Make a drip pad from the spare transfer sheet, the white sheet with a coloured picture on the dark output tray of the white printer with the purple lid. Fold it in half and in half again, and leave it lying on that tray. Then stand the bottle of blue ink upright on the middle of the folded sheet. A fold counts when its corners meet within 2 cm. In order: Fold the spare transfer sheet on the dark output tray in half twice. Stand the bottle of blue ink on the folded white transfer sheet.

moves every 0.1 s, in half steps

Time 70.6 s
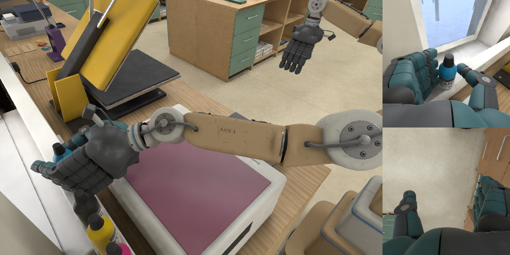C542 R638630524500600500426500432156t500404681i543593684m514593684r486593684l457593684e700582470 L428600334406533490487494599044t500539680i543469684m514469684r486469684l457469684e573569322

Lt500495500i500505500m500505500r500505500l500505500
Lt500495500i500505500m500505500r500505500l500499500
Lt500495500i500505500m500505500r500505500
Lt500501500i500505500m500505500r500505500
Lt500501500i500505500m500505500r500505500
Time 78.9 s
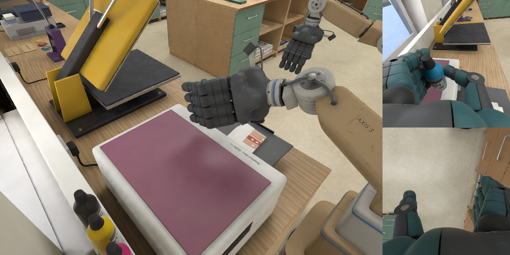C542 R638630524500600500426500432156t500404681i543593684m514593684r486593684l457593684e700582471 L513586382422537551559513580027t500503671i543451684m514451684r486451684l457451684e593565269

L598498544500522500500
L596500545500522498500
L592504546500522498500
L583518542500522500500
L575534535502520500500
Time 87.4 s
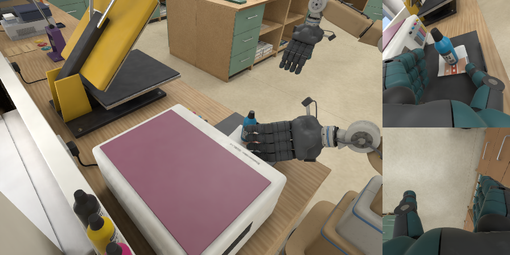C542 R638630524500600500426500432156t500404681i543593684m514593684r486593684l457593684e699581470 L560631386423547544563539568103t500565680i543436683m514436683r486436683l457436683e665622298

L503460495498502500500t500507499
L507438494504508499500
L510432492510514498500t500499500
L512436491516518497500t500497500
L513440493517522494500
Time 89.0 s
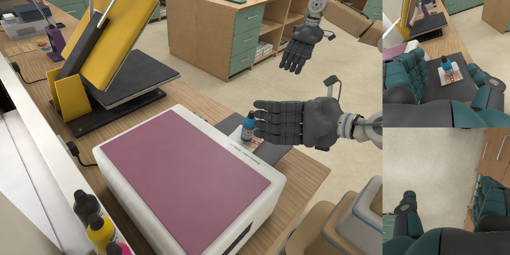C542 R638630524500600500426500432156t500404681i543593684m514593684r486593684l457593684e699582470 L564606384441541570580522555105t500567680i543436683m514436683r486436683l457436683e624586257

hold
hold
hold
hold
hold
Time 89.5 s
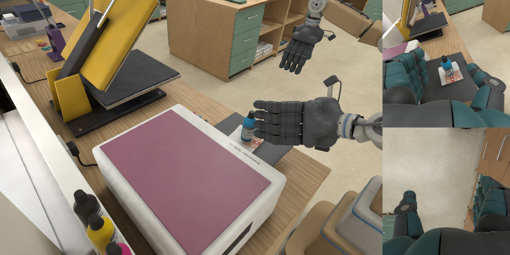C542 R638630524500600500426500432156t500404681i543593684m514593684r486593684l457593684e699582470 L564606384441541570580522555105t500567680i543436683m514436683r486436683l457436683e623586257

hold
hold
hold
hold
hold
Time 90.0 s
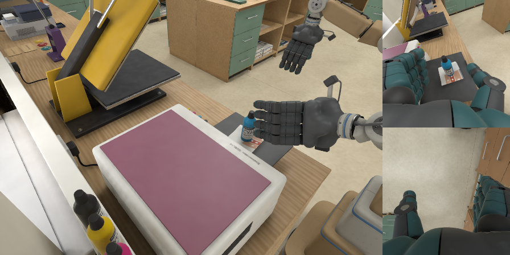C542 R638630524500600500426500432156t500404681i543593684m514593684r486593684l457593684e699582470 L564606384441541570580522555105t500567680i543436683m514436683r486436683l457436683e623586257

done
